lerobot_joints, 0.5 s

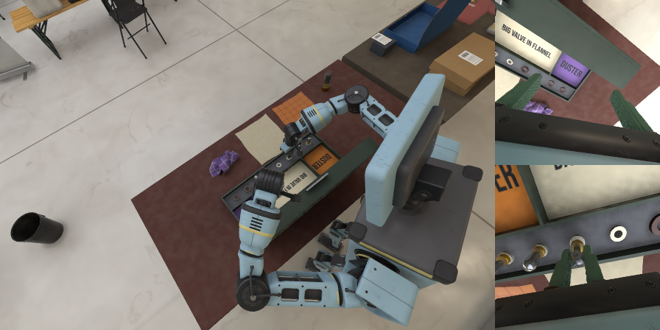R joints 101 37 -111 89 -92 67 -107, 501 -221 881, 0 0 -100, 34 94 0, 20. L joints 109 37 -65 110 104 -115 77, 397 170 1202, 0 0 -100, 0 100 0, 110. Torso joints 492. Base. Camera 265 395 2036, 31 -34 -89, -84 -54 -9
{"right_j1.pos": 100.7, "right_j2.pos": 36.8, "right_j3.pos": -111.0, "right_j4.pos": 89.1, "right_j5.pos": -92.3, "right_j6.pos": 67.3, "right_j7.pos": -106.8, "right_grip.pos": 18, "left_j1.pos": 109.0, "left_j2.pos": 37.2, "left_j3.pos": -64.9, "left_j4.pos": 109.6, "left_j5.pos": 104.5, "left_j6.pos": -114.9, "left_j7.pos": 76.6, "left_grip.pos": 100, "t1.pos": 492.3, "forward.pos": 0.0, "left.pos": 0.0, "turn_left.pos": 0.0}

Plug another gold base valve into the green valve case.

{"right_j1.pos": 100.1, "right_j2.pos": 36.8, "right_j3.pos": -111.1, "right_j4.pos": 88.7, "right_j5.pos": -92.6, "right_j6.pos": 66.7, "right_j7.pos": -107.0, "right_grip.pos": 14, "left_j1.pos": 108.9, "left_j2.pos": 37.2, "left_j3.pos": -64.9, "left_j4.pos": 109.5, "left_j5.pos": 104.5, "left_j6.pos": -114.8, "left_j7.pos": 76.6, "left_grip.pos": 100, "t1.pos": 492.3, "forward.pos": -0.1, "left.pos": 0.0, "turn_left.pos": 0.0}
